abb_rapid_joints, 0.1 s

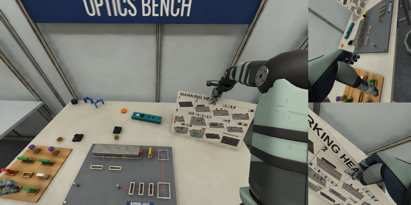R joints 145 14 -30 83 -8 -34 6, 539 -466 264, -17 10 -98, 84 -51 -20, 0, tips 13 32 104, 20 42 105, 5 42 105, -8 36 47. L joints 86 102 108 96 83 -34 -144, 321 476 181, 0 0 -100, -57 82 0, 81, tips 13 10 103, 18 -89 104, 3 -89 105, -11 -90 102. Torso joints 777. Base. Head -13 40. Camera 137 -19 670, 74 -18 -65, -23 -97 0
T_ROB_R: MoveAbsJ [145.2,13.9,-30.2,83.0,-7.7,-34.1,6.5], vmax, fine, tool0;
T_ROB_R: g_MoveTo 0.0;
T_ROB_R: Set_thumb [12.6,32.3,103.7];
T_ROB_R: Set_index [20.3,41.5,105.2];
T_ROB_R: Set_middle [4.8,41.8,104.9];
T_ROB_R: Set_ring [-8.3,35.8,46.5];
T_ROB_L: MoveAbsJ [86.0,102.0,108.1,95.9,83.4,-34.2,-144.4], vmax, fine, tool0;
T_ROB_L: g_MoveTo 80.6;
T_ROB_L: Set_thumb [12.6,10.3,103.3];
T_ROB_L: Set_index [17.7,-89.0,104.3];
T_ROB_L: Set_middle [3.4,-89.5,105.3];
T_ROB_L: Set_ring [-10.6,-90.1,102.1];
Set_torso [777.1];
Set_base [0.0,0.0,0.0];
Set_head [-13.4,40.2];

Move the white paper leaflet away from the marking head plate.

T_ROB_R: MoveAbsJ [142.4,15.3,-29.3,78.6,-7.8,-35.3,6.8], vmax, fine, tool0;
T_ROB_R: Set_thumb [16.9,63.1,85.9];
T_ROB_R: Set_index [14.7,25.4,96.8];
T_ROB_R: Set_middle [3.6,27.0,95.0];
T_ROB_R: Set_ring [-8.2,35.9,46.4];
Set_base [0.1,0.1,0.0];
